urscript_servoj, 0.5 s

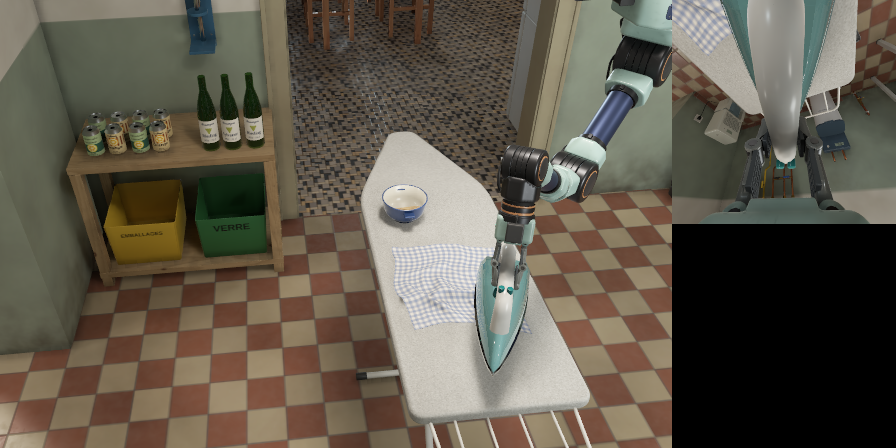R joints -36 53 75 10 -108 -21, 495 412 1087, 17 33 -93, -89 46 1, 28. Torso joints 604. Base. Camera 1014 1285 1985, -15 -77 -62, -98 21 -2
servoj([-0.6321, 0.9311, 1.3106, 0.1804, -1.8932, -0.3718])
rq_move(181)
set_torso([0.604])
set_base([0.000, 0.000, 0.0000])

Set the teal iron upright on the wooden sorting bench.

servoj([-0.6302, 0.9423, 1.3050, 0.1823, -1.8956, -0.3727])
rq_move(254)
set_base([0.000, 0.000, -0.0002])
